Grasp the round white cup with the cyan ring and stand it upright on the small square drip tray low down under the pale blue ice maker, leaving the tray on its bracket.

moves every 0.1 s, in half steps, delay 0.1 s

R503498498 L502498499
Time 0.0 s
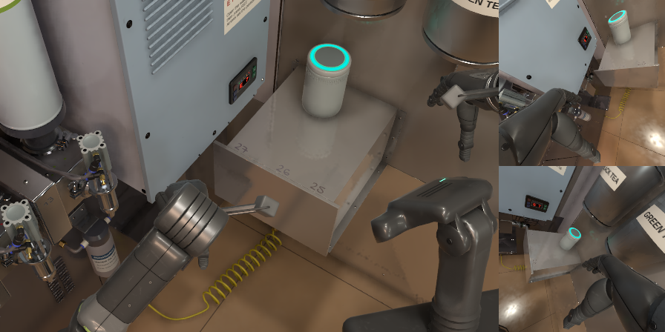C553 R584680411500600500480500598096t515488623i521606624m504606625r487607622l472604602e655672400 L483706378500600498520498402096t515512623i521394624m504394625r487393622l472396602e442713323

R503494498 L503500500
R504484495501500502500e499488496 Le499494486
R504472492e502476493 L502500499e501486472
R504462492503500500500e501466492 Le501478459
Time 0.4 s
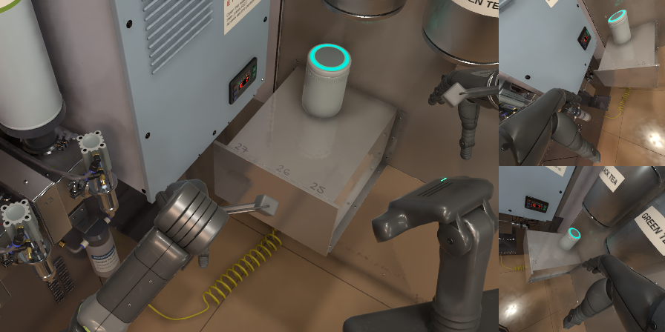C553 R584678411500600500480500598096t515488623i521606624m504606625r487607622l472604602e655671399 L483706378500600498521498402096t515512623i521394624m504394625r487393622l472396602e442713322

R504464495e499468496 Le501474456
R502466499e498470497 L503500500e503472458
R502470503e499472498 L503498500e502472460
R501474504e499476498 Le503474468
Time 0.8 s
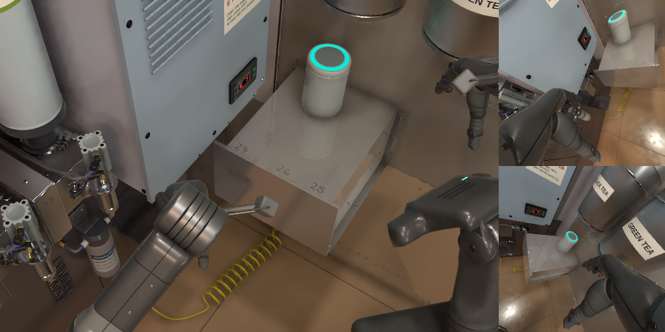C553 R584671410500600501480499598096t515488623i521606624m504606625r487607622l472604602e655664397 L483706378500600498520498402096t515512623i521394624m504394625r487393622l472396602e442708313

R501480504498500501500e497484500 L503496498e502480473
R501492504
L502496499
R503498500500500500500
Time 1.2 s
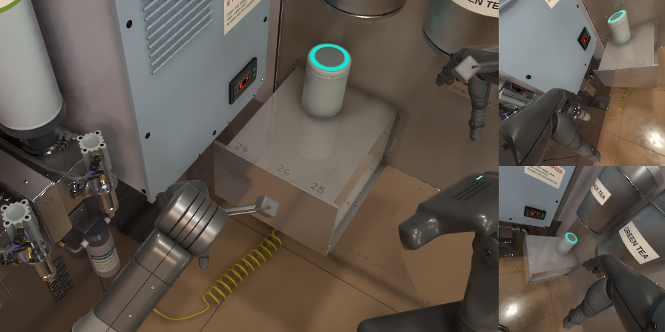C553 R584668411500600500480500598096t515488623i521606624m504606625r487607622l472604602e655661397 L483706378500600498520498402096t515512623i521394624m504394625r487393622l472396602e443704308

hold
hold
hold
hold
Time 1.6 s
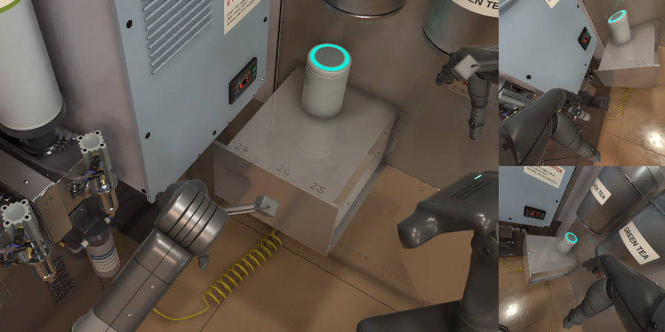C553 R584668411500600500480500598096t515488623i521606624m504606625r487607622l472604602e655661397 L483706378500600498520498402096t515512623i521394624m504394625r487393622l472396602e443704308

Lt500503499i500496498m500498499
Lt500511495i500486493m500492496r500495498l500498499
Lt500518489i500481488m500485491r500489494l500493495
Lt504521485i500480486m500484489r500480487l498485488
Lt500514488i500486488m500484488r500485488l498484485
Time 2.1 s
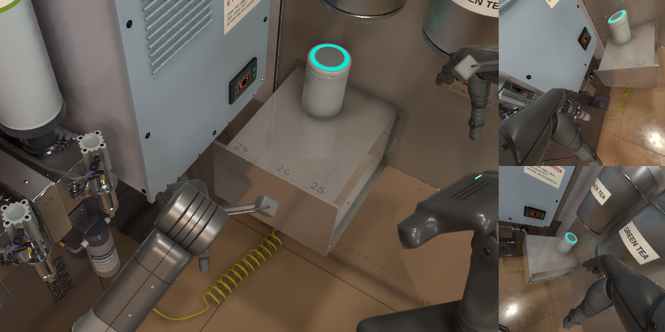C553 R584668411500600500480500598096t515488623i521606624m504606625r487607622l472604602e655661397 L483706378500600498520498402096t515526616i521381617m504383619r487386618l472392600e443704308

Lt500507493i500492492m500489491r500491492
Lt497502497r500494494
Lt499501499r500495496
Lt499498502i500504504m500504503r500503503l501502502
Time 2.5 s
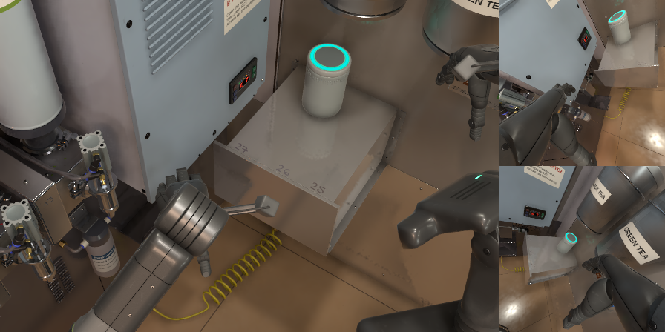C553 R584668411500600500480500598096t515488623i521606624m504606625r487607622l472604602e655661397 L483706378500600498520498402096t515536607i521370607m504370609r487372606l471380589e443704308

L506498501t500496505i500506505m500506505r500505504
L509500505502498499500i500506505r500505504
L517500512505496496500t500495504i500506505m500505504r500505504
L523502520506494495500t500496502m500504503
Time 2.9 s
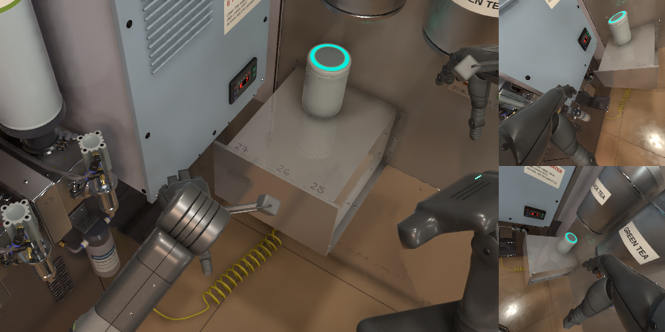C553 R584668411500600500480500598096t515488623i521606624m504606625r487607622l472604602e655661397 L484707379501600499521499402096t515532611i521376612m504375613r487375610l472383593e443704309

L532506531511492494500t500496502i500503502
L539512541512492493500t500497502
L544514547514490489500t500501500i500502501
L550516552516488488500t500498502i500504502m500502501
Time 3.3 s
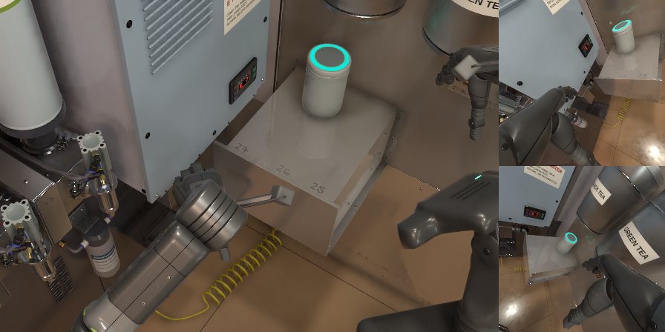C553 R584668411500600500480500598096t515488623i521606624m504606625r487607622l472604602e655661397 L490709386506600506527505404096t515527614i521380615m504379616r487379613l472383593e443702313

L555516558517484487500t500499500i500501500m501500500
L559518563519484485500t500497501i500501500m500501500
L557518567521484484500t500500499i500497499m500499500
L554518567521484484500
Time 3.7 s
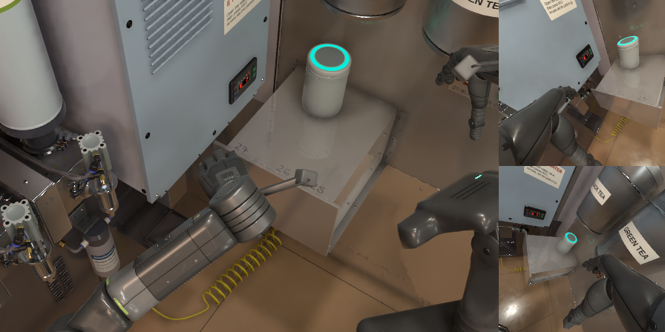C553 R584668411500600500480500598096t515488623i521606624m504606625r487607622l472604602e655661397 L502713400515597520538513408096t515525615i521382616m504380616r487379613l472383593e444700324

L550518568521482484500
L547518567522482486500
L547518567522484486500t500503499
L549516566521484484500
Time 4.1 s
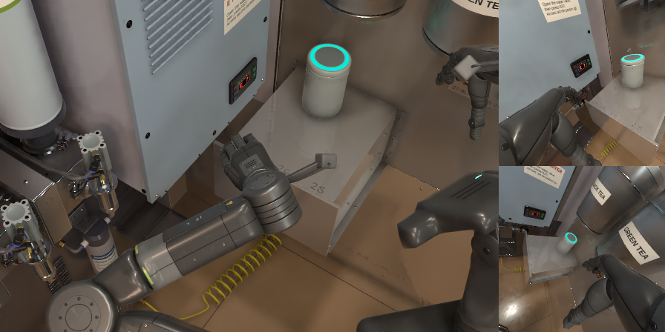C553 R584668411500600500480500598096t515488623i521606624m504606625r487607622l472604602e655661397 L512717415521591536551521416096t514525615i521379615m504379616r487379613l472383593e447701339

L547516565521482484500t501501500
L546518563521482484500
L542520561521484484500
L541520562522484486500e539524561
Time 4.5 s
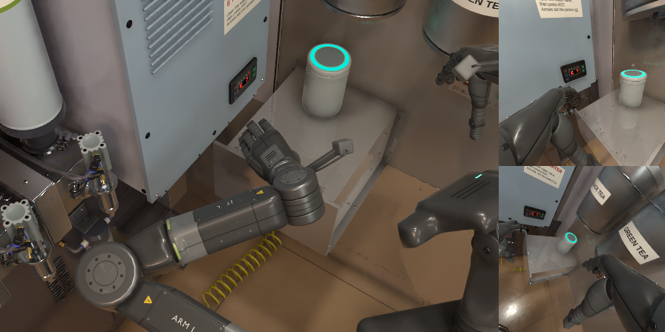C553 R584668411500600500480500598096t515488623i521606624m504606625r487607622l472604602e655661397 L522721429526582551563525427096t515527614i521379615m504379616r487379613l472383592e453704354

L539518561522482486500
L541518562521482484500
L538522562521484484500
L534518560522484486500e546530550
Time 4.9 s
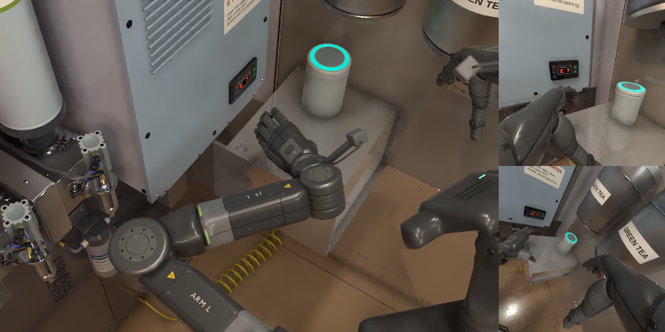C553 R584668411500600500480500598096t515488623i521606624m504606625r487607622l472604602e655660397 L530725443528570565574527439096t515527614i521379615m504379616r487379613l472383592e462710367

L531518557521484484500
L528516556521484484500
L526516553519484485500
R500498497 L524516550517484487500e547526532
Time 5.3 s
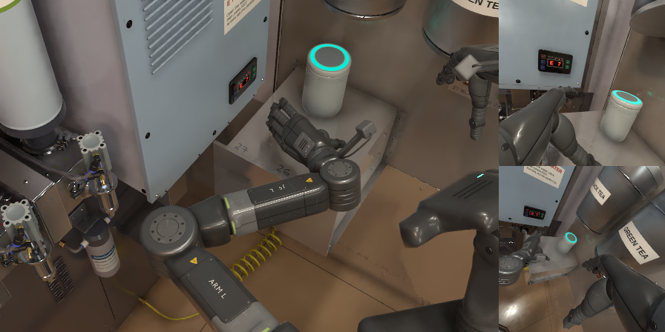C553 R584668411500600500480500598096t515488623i521606624m504606625r487607622l472604602e655660397 L536728456526557578584526452096t515527614i521379615m504379616r487379613l472383592e472716377

L519514544514488489500
L514510535514490492500
L510510525509492493500
L507506519508492494500
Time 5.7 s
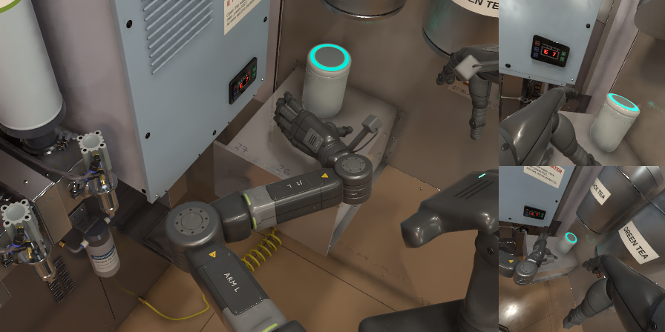C553 R584668411500600500480500598096t515488623i521606624m504606625r487607622l472604602e655660397 L540731465523547585589524462096t515527614i521379615m504379616r487379613l472383592e481721382

L505502514506496495500
L503502508503498498500
hold
hold
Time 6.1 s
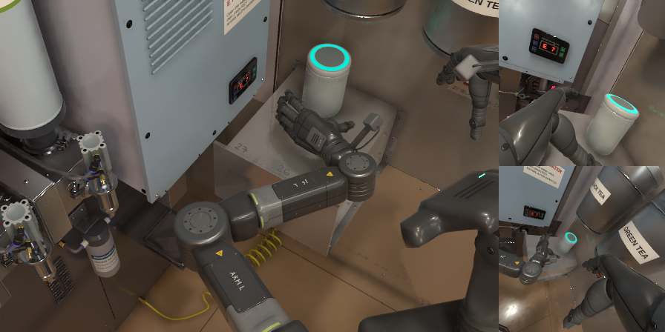C553 R584668412500600500480500598096t515488623i521606624m504606625r487607622l472604602e655660397 L541732468522543587591523466096t515527614i521379615m504379616r487379613l472383592e484724384

hold
hold
hold
L499494496
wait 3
L500498503
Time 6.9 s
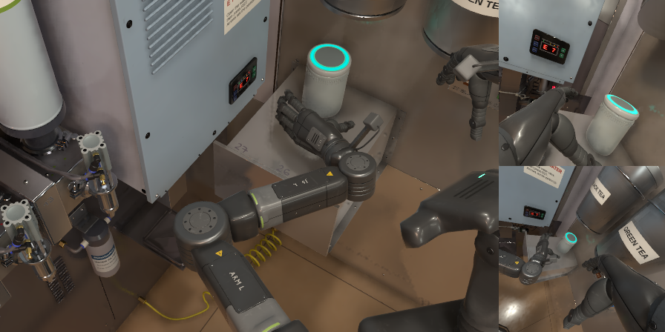C553 R584668412500600500480500598096t515488623i521606624m504606625r487607622l472604602e655660397 L541732468522543587591523466096t515527614i521379615m504379616r487379613l472383592e484724384

L502500509
L503502518
L507504525e516498511
L510506533
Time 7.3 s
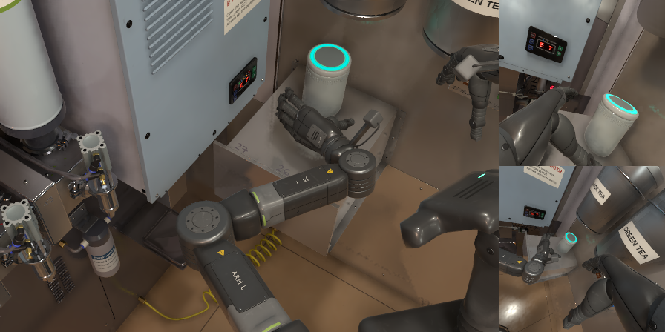C553 R584668412500600500480500598096t515488623i521606624m504606625r487607622l472604602e655660397 L541733471522544587591523466096t515527614i521379615m504379616r487379613l472383592e485724384

L512508539
L510508543502500499500
L510508543e531500514
L509508544
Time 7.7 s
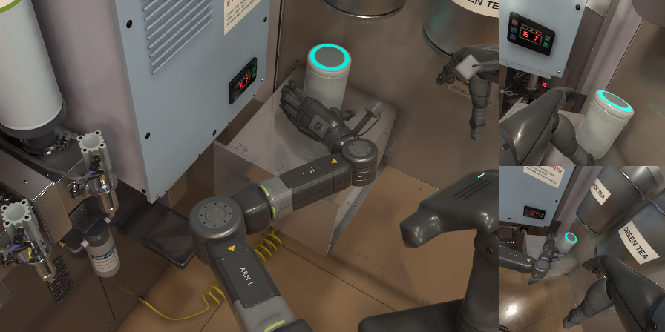C553 R584668412500600500480500598096t515488623i521606624m504606625r487607622l472604602e655660397 L543735480522543587591522466096t515527614i521379615m504379616r487379613l472383592e491725387

L509506544
L510508543
L512504541
L513504536
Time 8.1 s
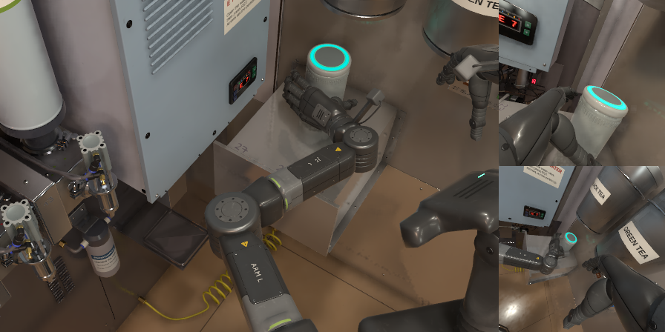C553 R584668412500600500480500598096t515488623i521606624m504606625r487607622l472604602e655660397 L546737490522543587591522466096t515527614i521379615m504379616r487379613l472383592e497725390

L511504527e530496510
L506502518
L501496512
hold
